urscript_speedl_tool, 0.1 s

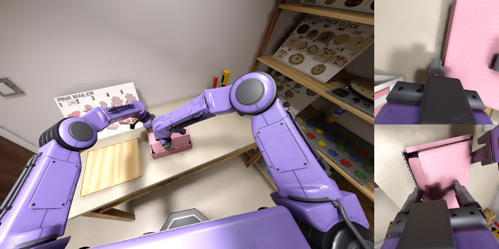R -117 586 377, -9 95 30, -29 -31 91, 82. L -191 634 497, 36 93 11, 30 0 -95, 0. Base. Camera 693, 0 77 64, 100 0 0

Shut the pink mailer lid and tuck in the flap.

speedl(in_tool([-0.001, -0.024, -0.016, 0.52, 0.01, 0.03]), a=5) # right
rq_move(13) # right
speedl(in_tool([0.000, 0.000, 0.000, 0.00, 0.00, 0.00]), a=5) # left
rq_move(252) # left
set_base([0.000, 0.000, 0.00])
